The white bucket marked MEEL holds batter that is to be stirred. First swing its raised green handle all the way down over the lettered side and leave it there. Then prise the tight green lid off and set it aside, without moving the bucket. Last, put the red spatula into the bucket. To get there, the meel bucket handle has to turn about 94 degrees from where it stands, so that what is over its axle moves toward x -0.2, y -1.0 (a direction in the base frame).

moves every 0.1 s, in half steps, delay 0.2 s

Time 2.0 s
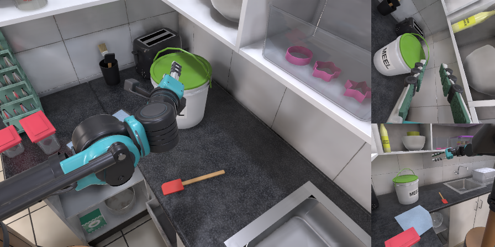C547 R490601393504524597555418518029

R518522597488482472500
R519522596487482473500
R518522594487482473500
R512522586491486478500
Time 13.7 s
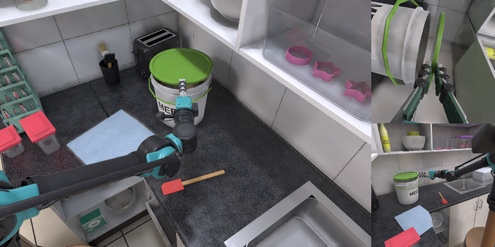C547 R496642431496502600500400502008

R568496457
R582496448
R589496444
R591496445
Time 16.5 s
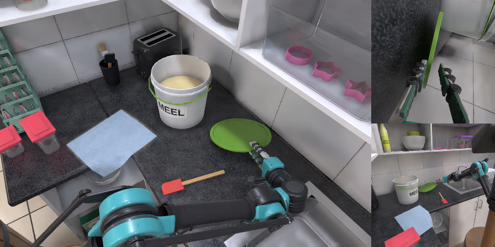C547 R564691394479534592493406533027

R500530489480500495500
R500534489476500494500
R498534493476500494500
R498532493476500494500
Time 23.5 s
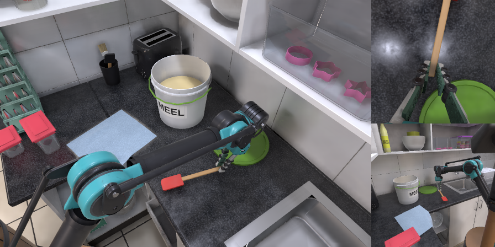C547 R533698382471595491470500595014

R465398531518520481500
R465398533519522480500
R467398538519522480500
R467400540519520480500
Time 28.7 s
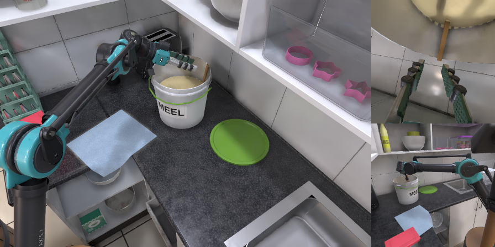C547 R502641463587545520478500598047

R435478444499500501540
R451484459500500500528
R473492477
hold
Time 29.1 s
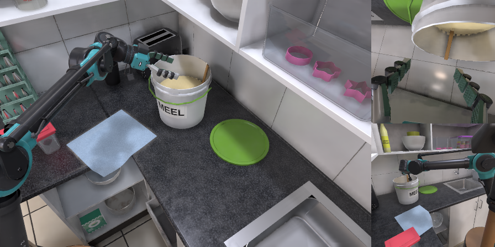C547 R486636449587545520478500597102

hold
R500496497
hold
hold
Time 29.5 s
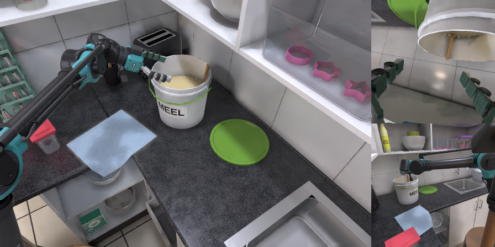C547 R482636446587545520478500598116

hold
hold
hold
hold
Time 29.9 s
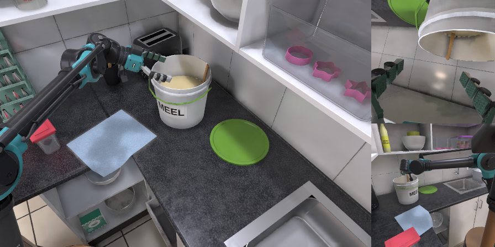C547 R482636446587545520478500598116

hold
hold
hold
hold
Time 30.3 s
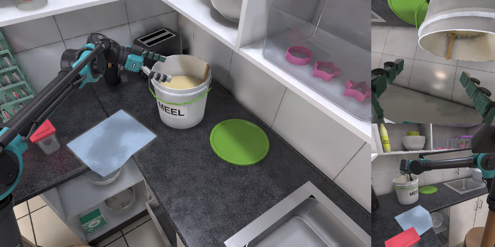C547 R482636446587545520478500598116

hold
hold
hold
hold
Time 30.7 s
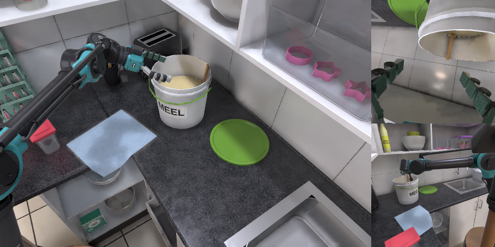C547 R482636446587545520478500598116

done
